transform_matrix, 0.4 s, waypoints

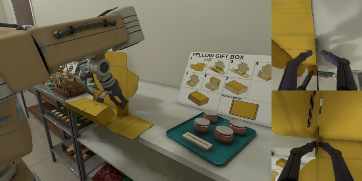R 488 -97 856, 47 3 -88, -5 100 1, 0, tips 0 -6 145, 0 7 145. L 532 170 853, -6 -50 -86, 100 0 -7, 24, tips 0 20 145, 0 -20 146. Base. Camera 4 -608 1178, 71 62 -33, 65 -76 -3
right matrix: -0.879 -0.046 0.474 0.488 -0.038 0.999 0.027 -0.097 -0.475 0.006 -0.880 0.856; gripper: 0.000; thumb: 0.000 -0.006 0.145; index: 0.000 0.007 0.145
left matrix: -0.038 0.998 -0.056 0.532 0.864 0.005 -0.504 0.170 -0.503 -0.067 -0.862 0.853; gripper: 0.024; thumb: 0.000 0.020 0.145; index: 0.000 -0.020 0.146
base: 0.000 0.000 0.000

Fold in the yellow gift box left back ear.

right matrix: -0.877 -0.043 0.478 0.488 -0.037 0.999 0.023 -0.098 -0.478 0.003 -0.878 0.854; thumb: 0.000 0.021 0.127; index: 0.000 -0.032 0.117
left matrix: -0.040 0.998 -0.051 0.532 0.863 0.009 -0.505 0.170 -0.503 -0.065 -0.862 0.851; gripper: 0.017; thumb: 0.000 0.017 0.146; index: 0.000 -0.016 0.147
